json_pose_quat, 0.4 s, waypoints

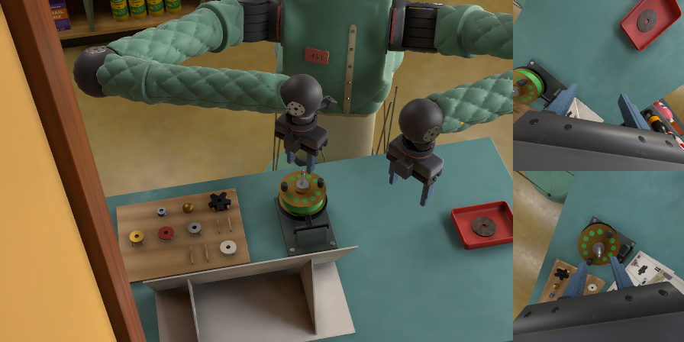R 628 -30 188, 0 0 -100, 47 88 0, 43. L 688 213 203, 0 0 -100, 61 79 0, 75. Camera 1808 104 1514, -65 -13 -75, -16 99 -4
{"right": {"position": [0.628, -0.030, 0.188], "rotation": [0.001, -0.240, -0.971, 0.000], "gripper": 0.043}, "left": {"position": [0.688, 0.213, 0.203], "rotation": [0.001, 0.325, 0.946, -0.001], "gripper": 0.075}}

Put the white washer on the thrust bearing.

{"right": {"position": [0.694, -0.104, 0.182], "rotation": [0.000, -0.044, -0.999, 0.002], "gripper": 0.045}, "left": {"position": [0.689, 0.212, 0.203]}}
